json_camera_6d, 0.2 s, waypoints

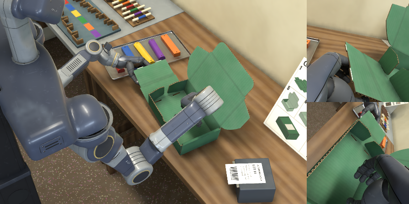R 137 56 1581, 21 60 77, -48 -63 62, 40, tips 15 19 124, 21 74 125, 5 74 125, -13 75 122, -27 77 110. L -24 -82 1773, 54 84 -9, -81 49 -32, 40, tips 15 -19 124, 21 -74 125, 4 -75 125, -12 -75 122, -27 -77 110. Base. Camera 1259, -3 -71 -70
{"right": {"position": [0.137, 0.056, 1.581], "rotation": [-0.853, 0.499, -0.152, -0.476, -0.627, 0.616], "gripper": 0.040, "thumb": [0.015, 0.019, 0.124], "index": [0.021, 0.074, 0.125], "middle": [0.005, 0.074, 0.125], "ring": [-0.013, 0.075, 0.122], "little": [-0.027, 0.077, 0.110]}, "left": {"position": [-0.024, -0.082, 1.773], "rotation": [0.226, -0.251, -0.941, -0.811, 0.486, -0.325], "gripper": 0.040, "thumb": [0.015, -0.019, 0.124], "index": [0.021, -0.074, 0.125], "middle": [0.004, -0.075, 0.125], "ring": [-0.012, -0.075, 0.122], "little": [-0.027, -0.077, 0.110]}, "base": [0.000, 0.000, 0.000]}

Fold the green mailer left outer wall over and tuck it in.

{"right": {"position": [0.128, 0.058, 1.597], "rotation": [-0.879, 0.423, -0.219, -0.458, -0.623, 0.634], "gripper": 0.041, "thumb": [0.016, 0.018, 0.124], "index": [0.021, 0.075, 0.125], "middle": [0.005, 0.074, 0.124], "ring": [-0.013, 0.075, 0.121], "little": [-0.027, 0.077, 0.109]}, "left": {"position": [-0.024, -0.082, 1.773], "rotation": [0.227, -0.250, -0.941, -0.812, 0.485, -0.325], "gripper": 0.040, "thumb": [0.015, -0.019, 0.124], "index": [0.021, -0.074, 0.125], "middle": [0.004, -0.074, 0.126], "ring": [-0.012, -0.075, 0.122], "little": [-0.027, -0.077, 0.110]}, "base": [0.000, 0.000, 0.000]}
